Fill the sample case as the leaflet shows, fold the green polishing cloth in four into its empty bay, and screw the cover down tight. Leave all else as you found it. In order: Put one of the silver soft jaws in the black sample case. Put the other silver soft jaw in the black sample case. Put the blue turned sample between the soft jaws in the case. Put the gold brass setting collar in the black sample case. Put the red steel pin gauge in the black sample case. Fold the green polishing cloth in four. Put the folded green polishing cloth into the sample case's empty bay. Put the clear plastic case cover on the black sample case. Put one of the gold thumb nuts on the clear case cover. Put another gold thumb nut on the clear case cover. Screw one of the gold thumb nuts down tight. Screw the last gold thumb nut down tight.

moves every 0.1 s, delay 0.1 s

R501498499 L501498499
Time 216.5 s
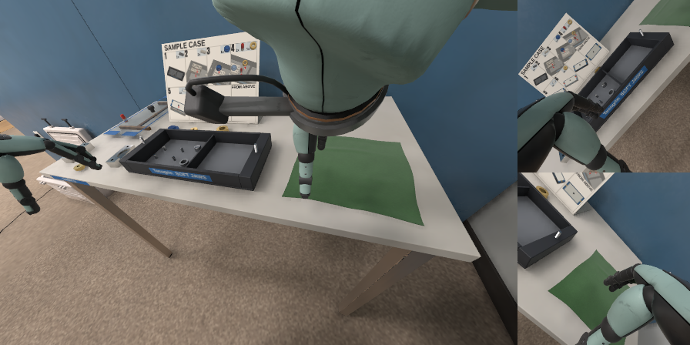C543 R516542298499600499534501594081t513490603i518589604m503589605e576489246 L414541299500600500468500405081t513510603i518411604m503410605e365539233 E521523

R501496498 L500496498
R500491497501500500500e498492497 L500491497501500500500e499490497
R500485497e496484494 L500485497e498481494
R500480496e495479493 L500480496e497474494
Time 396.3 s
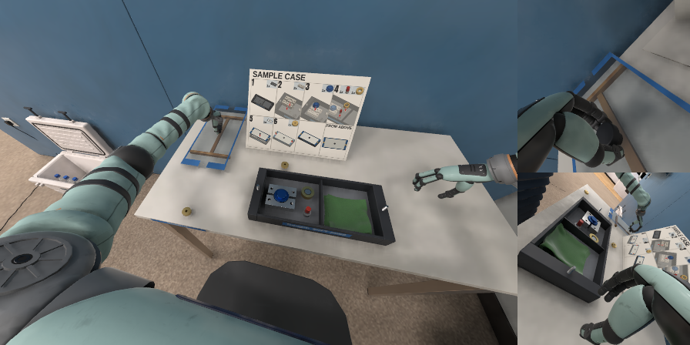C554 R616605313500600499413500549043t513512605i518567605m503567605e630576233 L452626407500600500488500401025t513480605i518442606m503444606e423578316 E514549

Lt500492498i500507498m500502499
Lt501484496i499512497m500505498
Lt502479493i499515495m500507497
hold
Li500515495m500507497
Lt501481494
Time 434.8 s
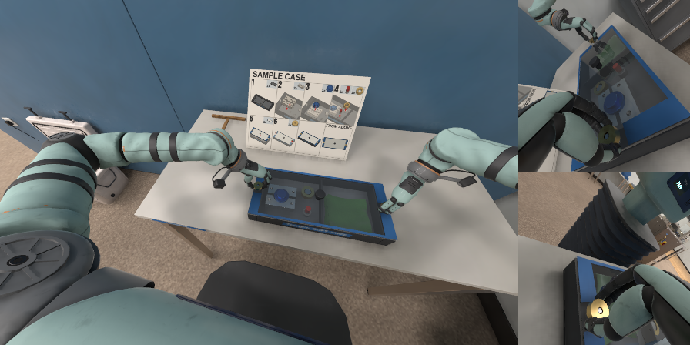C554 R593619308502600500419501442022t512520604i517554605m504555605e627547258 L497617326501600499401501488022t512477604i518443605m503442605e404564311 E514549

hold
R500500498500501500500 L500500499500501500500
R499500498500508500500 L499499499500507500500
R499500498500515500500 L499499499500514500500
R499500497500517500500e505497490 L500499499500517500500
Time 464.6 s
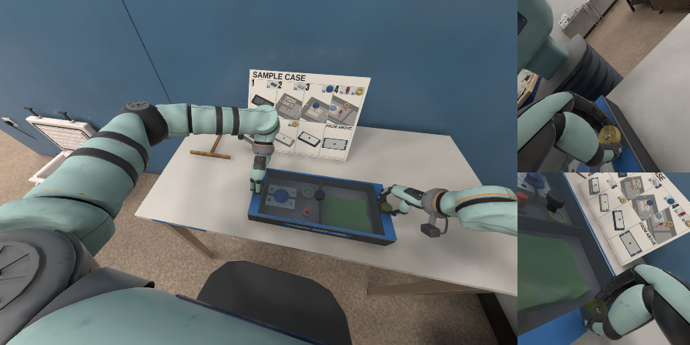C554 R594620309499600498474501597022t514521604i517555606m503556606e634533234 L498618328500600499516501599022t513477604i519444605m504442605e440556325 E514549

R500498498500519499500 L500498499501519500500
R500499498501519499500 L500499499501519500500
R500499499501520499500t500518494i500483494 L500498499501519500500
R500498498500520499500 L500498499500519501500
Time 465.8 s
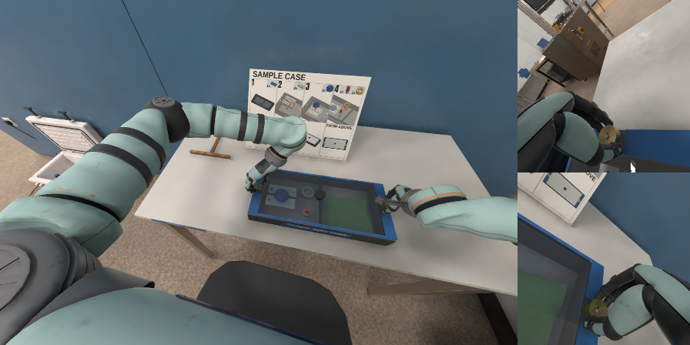C554 R595619308498600500558501581022t514520604i518555605m504555605e632540246 L499618328500600499586501551022t513477604i519444605m504442605e452554326 E514549

L499498499
hold
Rt500515496i499488497m500493498 Lt502486496i499510497m500506498
Rt500505499i500496499m500498499 Lt501495499i500503499m500502499
Rt500499500i500501500m500501500 Lt500501500i500499500m500499500
R500499497t500499500i500501500m500501500 Lt500501500i500499500m500499500
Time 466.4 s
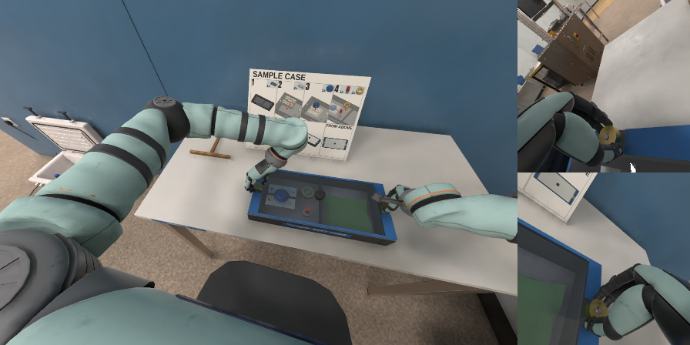C554 R595619308499600500561501579023t513520605i518555606m503556606e632540247 L499618328500600499588501548023t513478604i518443605m503442605e452554326 E514549

Rt500498500i500501500m500502500 Lt500501500i500498500m500498500
Rt500498500i499501500m500502500 Lt500502500i500498500m500498500
Rt500495500i499506500m500506500 Lt500506500i500494500m500494500
Rt499492500i499512499m500510500 Lt500509500i500491500m500491500
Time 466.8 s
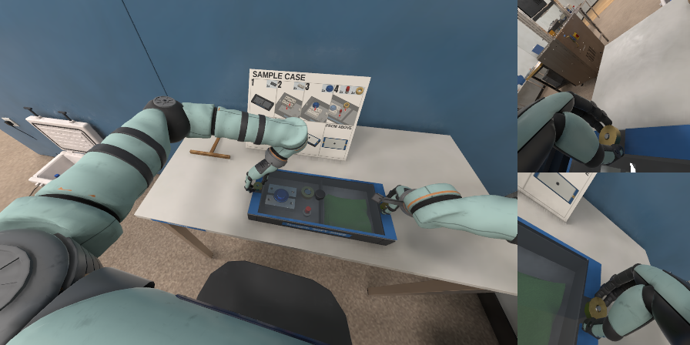C554 R595619308499600500561501579028t514517605i518558606m503559606e632540247 L499618328499600500588501548028t513480604i518440605m503439605e452554326 E514549

Rt499494500i499511499 Li500493500m500494500
Ri500506499
Ri500501500
Ri500499500 Li499500500
R499498499500499500500 Lt500501500i499499500m500499500
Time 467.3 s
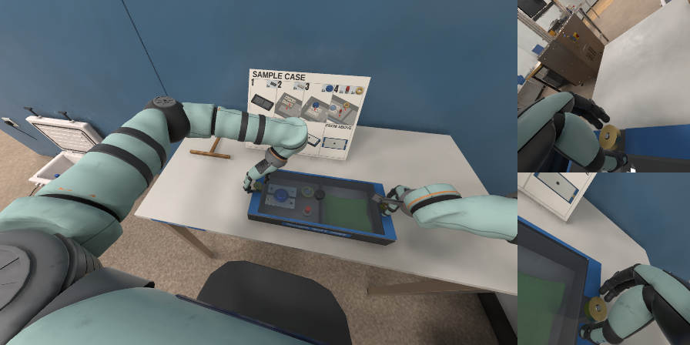C554 R595619308499600499561501580045t513511605i517569605m503568606e632540247 L499618328499600500588501548044t513489604i518433605m503432605e452554326 E514549

R500498498500496500500t500499500 L499499498501496500500
R500499497500491500500 L499499497501490500500t500501500i500499500
R500499497500485500500 L499499498500485500500
R499499498501479500500 L499499499500479499500
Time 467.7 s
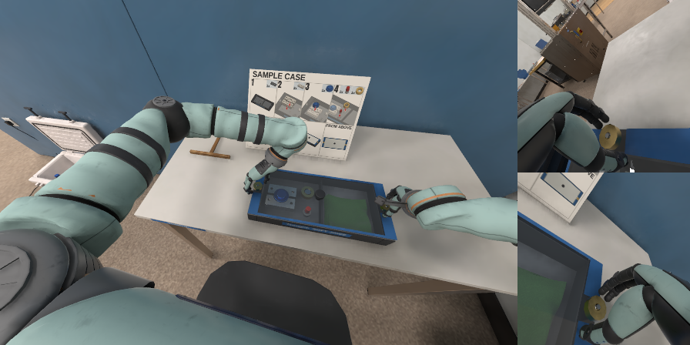C554 R595620308499600499555501584045t513510605i517568605m503568606e632540245 L499618328499600500584500555045t513489604i517432605m503431605e452554326 E514549

R498499499500472500500 L499499499500472499500
R498498499500466500500 L499499499500466500500
R499498500500464500500e501488485 L499499500500463500500
R500498499500464501500 L498498500500463499500
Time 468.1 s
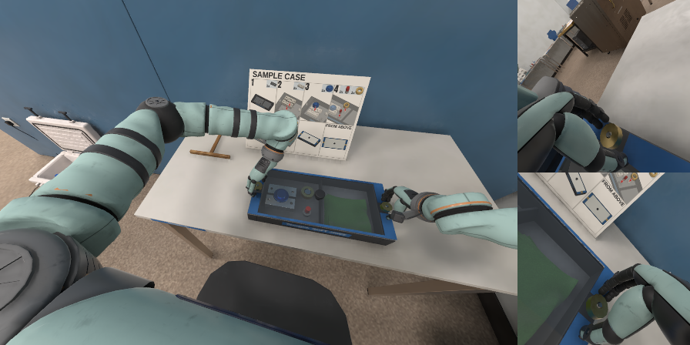C554 R595620308500600499516501599045t513510605i517568605m503568606e634537237 L499618328499600500554500584045t513490604i518432605m503431605e448555326 E514549

R499498499500463501500 L498498500500464499500
R498499499500464501500e495481509 L499498500500465500500
R499498500500470501500 L499499499500470499500e479500498
R501497502500477500500e495490514 L498499499500476499500
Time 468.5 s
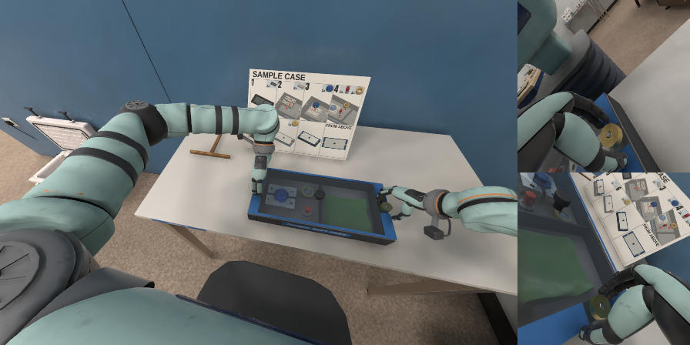C554 R594620308500600498461502592045t513510605i517568605m503568606e633531235 L498617328499600500501500600045t513490604i518432605m503431605e437556326 E514549

R500497502500480499500 L498499499500479499500
R499499499500475500500 L499499499500476499500
R499498499500469501500 L499498498500469500500
R498497499500465501500 L499498498500465500500
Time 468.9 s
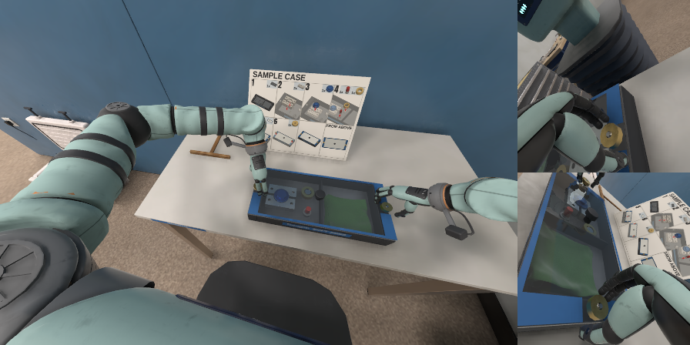C554 R595620309501600498431502572045t513510605i517568605m503568606e633531238 L498618328500600500464499593045t513490604i518432605m503431605e428556324 E514549

R498498500500463500500 L499499499500464499500
R498498500500463500500 L498499500500463499500
R498498500500464500500e494510525 L498499499500463499500e476490491
R499498499500464500500 L498499499500463499500
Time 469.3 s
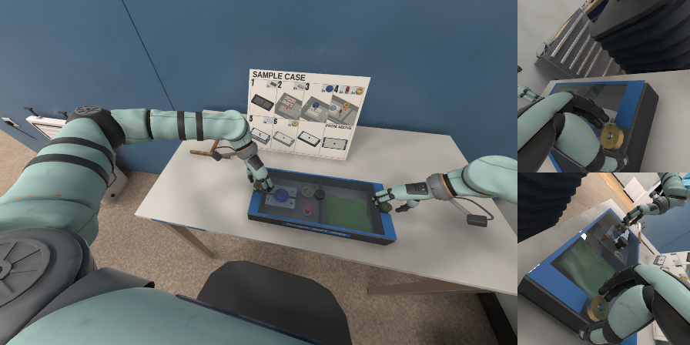C554 R594620309501600499403501525045t513510605i517568605m503568606e633539243 L498618327499600500420499560046t513490604i518432605m503431605e416555320 E514549

R500499499500463500500 L499498499500463499500
R499499499500463499500 L499498499500464500500
R499498499500464499500e487503529 L499499499500464500500
R499499499499464499500 L499499498500464500500
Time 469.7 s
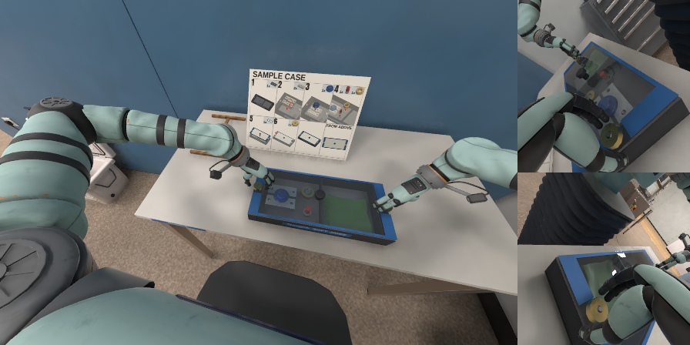C554 R593619308501600500405501469045t513510605i517568605m503568606e629543254 L497618327499600500400499507046t513490604i518432605m503431605e409548317 E514549

R499499499499464498500 L500498498501463500500
R500499499500464498500 L500498499501462500500
R500499500500463499500 L500498500501462499500
R500499500500463499500 L500498500501463500500
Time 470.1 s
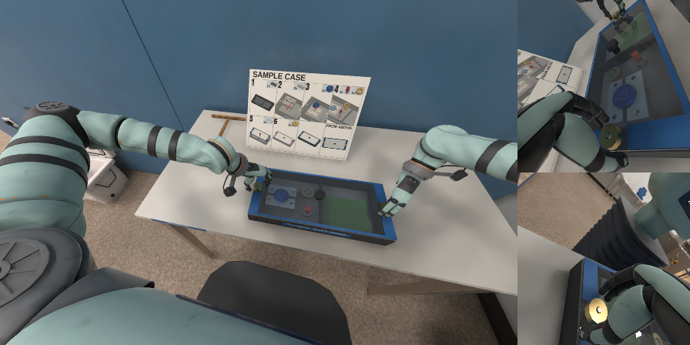C554 R593620308500600500436501423045t513510605i517568605m503568606e624544264 L498618326499600499412499452046t513490604i518432605m503431605e407551316 E514549

R500499499500464498500 L500499500501463500500
R500499499500464498500e489499514 L500499499501463500500
R500498499500464499500 L499499499501463501500
R500498499500467499500 L499499499501466502500
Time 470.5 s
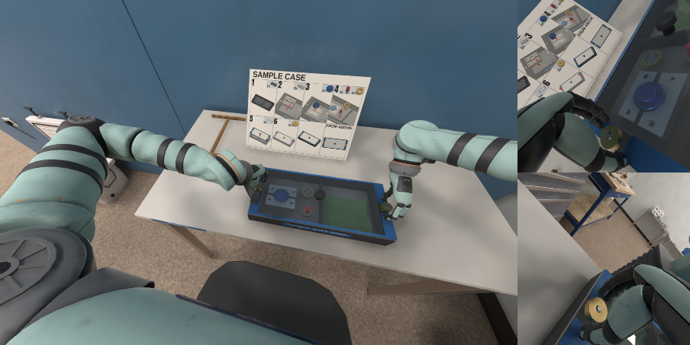C554 R593620307500600501487501401045t513510605i517568605m503568606e619545271 L498618326501600499452500412046t513490604i518432605m503431605e414559318 E514549

R500498499501473499500e494496507 L500499499501472502500
R501499499500479499500t500503500i500498500m500498499 L501499499501479501500t500497500i500502500m500501500
R501499499500484499500t500508499i500495500m500496499 L501499498501484501500t500491499i500505499m500503499
R501499498500490500500t500503500i500498500m500498500 L501499498500489501500t500497500i500502500m500501500
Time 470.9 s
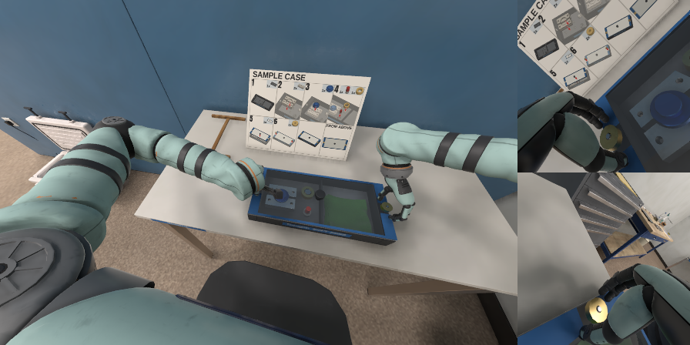C554 R594620307501600501530501405045t513510605i517568605m503568606e617544273 L499618326501600500493500400045t513489604i518432605m503431605e424562321 E514549

R501498498500496500500t500499500m500501500 L501498499t500501500m500501500
Ri500502500 Li500498500
Rm500501500 Li500499500
L499499499
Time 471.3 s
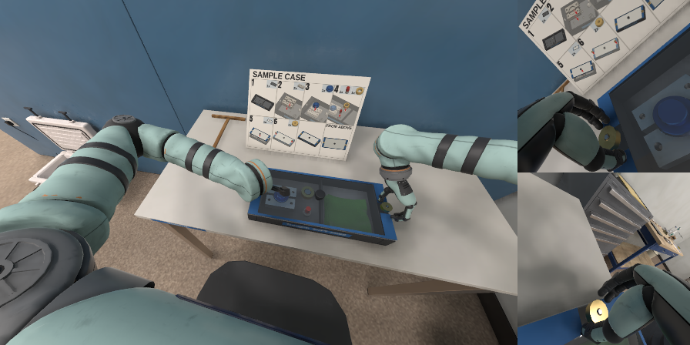C554 R594620307501600501539501408041t513512605i517566605m503567605e617544273 L499618326500600500503500400041t513487604i518434605m503433605e428562323 E514549

hold
R499499499
R499500500
hold
hold
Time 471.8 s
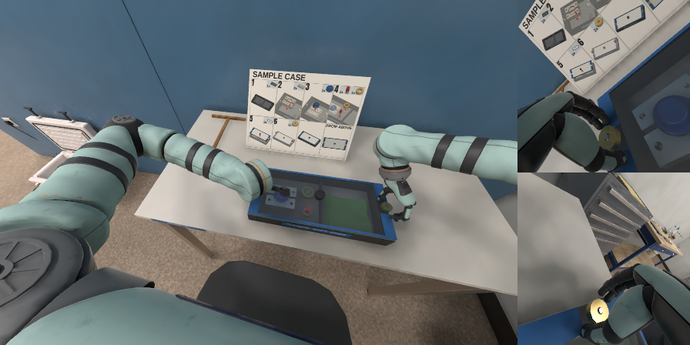C554 R594620307501600501539501408042t513512605i517567605m503567605e617544273 L499618326500600500503500400042t513488604i518433605m503433605e428562323 E514549

hold
R499498499t500503500i500499500m500499500 L499499498t500498500i500501500
Rt501508499i500495500m500498500 L498499498t500492500i500505500m500502500
R499498499t500505500m500495500 Lt500495500m500505500
Rt500504500i500495500m500495500 Lt500496500i500505500
R499498499t500503500i500495500m500495500 Lt500497500i500505500m500505500
